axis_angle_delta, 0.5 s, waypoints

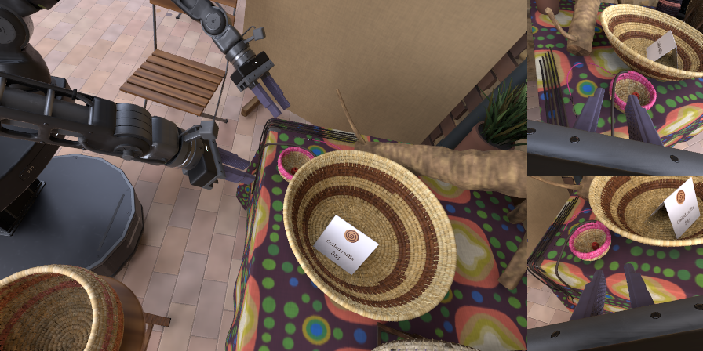R 712 -80 144, 70 31 -64, 41 -91 0, 28. L 775 150 136, 75 -43 -50, -50 -87 0, 32. Camera 711 -438 659, 7 57 -82, 98 11 15

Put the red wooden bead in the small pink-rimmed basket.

right position: 0.0 0.0 0.0
left position: -3.0 1.7 1.4; rotation: -0.72 0.45 -0.52 0.6
